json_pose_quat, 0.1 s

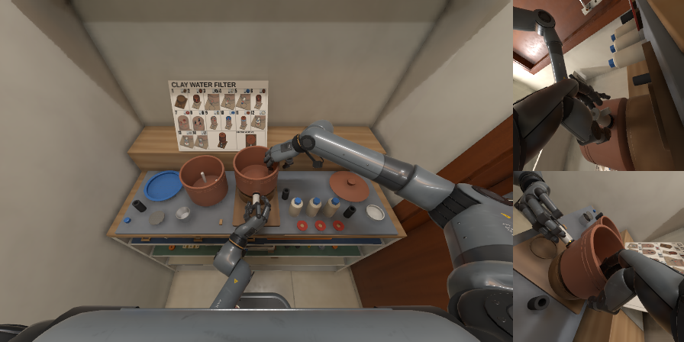R 588 -88 191, 26 0 -97, 0 100 0, 36, tips 17 20 123, 26 73 125, 6 74 124, -15 73 121. L 458 0 125, 100 0 0, 0 87 -50, 47, tips 17 -15 123, 26 -79 125, 6 -79 124, -13 -40 67. Base. Head 0 50. Camera 127 0 710, 64 0 -77, 0 -100 0
{"right": {"position": [0.588, -0.088, 0.191], "rotation": [0.129, -0.001, 0.992, 0.001], "gripper": 0.036, "thumb": [0.017, 0.020, 0.123], "index": [0.026, 0.073, 0.125], "middle": [0.006, 0.074, 0.124], "ring": [-0.015, 0.073, 0.121]}, "left": {"position": [0.458, 0.000, 0.125], "rotation": [0.682, -0.182, 0.684, -0.183], "gripper": 0.047, "thumb": [0.017, -0.015, 0.123], "index": [0.026, -0.079, 0.125], "middle": [0.006, -0.079, 0.124], "ring": [-0.013, -0.040, 0.067]}, "base": [0.000, 0.000, 0.000], "head": [0.000, 0.873]}

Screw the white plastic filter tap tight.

{"right": {"gripper": 0.037, "thumb": [0.017, 0.021, 0.123]}, "left": {"gripper": 0.040, "thumb": [0.017, -0.019, 0.123], "index": [0.026, -0.074, 0.125], "middle": [0.006, -0.074, 0.124]}, "head": [0.003, 0.872]}
